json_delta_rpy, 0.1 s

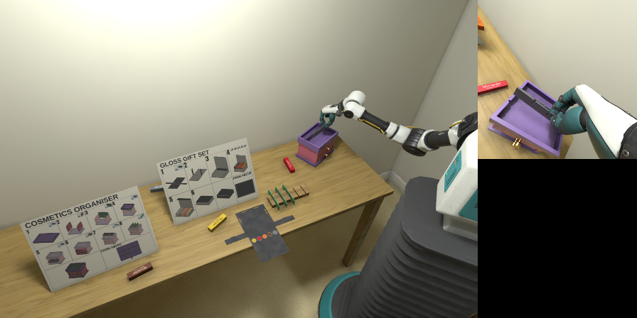R 529 -488 982, 4 -2 -100, 95 -30 5, 0, tips 15 40 124, 24 53 125, 6 52 126, -10 42 56, -22 42 51. Base. Camera 338 846 1981, 33 -64 -69, -89 -45 -2

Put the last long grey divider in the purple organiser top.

{"arm": {"position": {"x": 0.0, "y": -0.7, "z": -6.9}, "rotation": {"roll": 0.0, "pitch": 0.0, "yaw": 0.8}, "thumb": {"thumb_x": -2.1, "thumb_y": 0.8, "thumb_z": -0.5}, "middle": {"middle_x": -0.5, "middle_y": -1.7, "middle_z": -1.3}, "ring": {"ring_x": 0.2, "ring_y": 0.8, "ring_z": -0.9}}}
